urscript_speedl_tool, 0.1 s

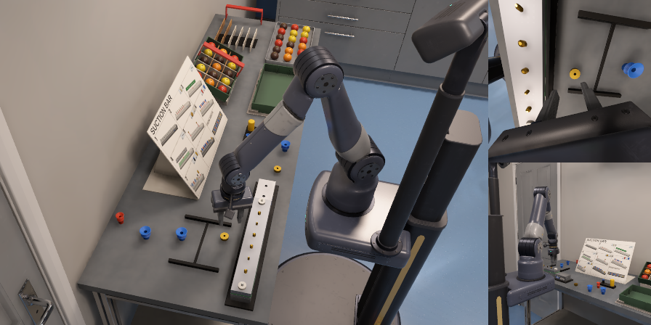R 11 1137 899, -2 100 3, -98 -2 -22, 45. Base. Camera 1213, 3 71 71, 100 -5 0

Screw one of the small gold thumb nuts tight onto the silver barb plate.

speedl(in_tool([0.020, 0.038, 0.081, 0.09, 0.05, 0.19]), a=5)
rq_move(151)
set_base([0.000, 0.000, 0.00])
